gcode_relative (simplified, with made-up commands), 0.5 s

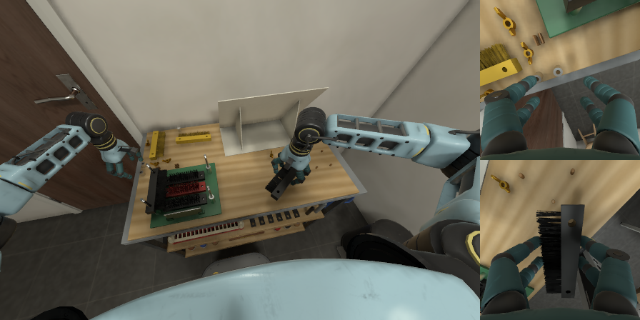R 376 -237 124, 1 0 -100, -80 -61 -1, 50, tips 18 -33 131, 19 33 131, -19 33 131, -19 -33 131. L 551 342 76, 0 0 -100, -94 34 0, 67, tips 19 41 131, 19 -42 131, -19 -41 131, -19 41 131. Base. Head -11 54. Camera 125 -15 609, 57 -12 -81, -20 -98 0

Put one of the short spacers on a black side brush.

T1 G91 G1 X33.0 Y142.1 Z42.9 A0.6 B-0.6 C24.7 S35.6
T2 G91 G1 X0.1 Y0.7 Z-0.3 A0.0 B0.0 C0.0 S66.7
